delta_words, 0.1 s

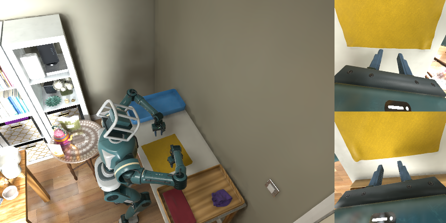R 126 1599 920, 0 100 0, 86 0 52, 40. L -5 1599 1212, 2 100 -8, -96 0 -27, 40. Base. Camera 2451, 3 73 68, 100 -4 0

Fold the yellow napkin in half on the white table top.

R right 27 away 14 cw 8 L right 25 away 12 tipaway 1 ccw 9
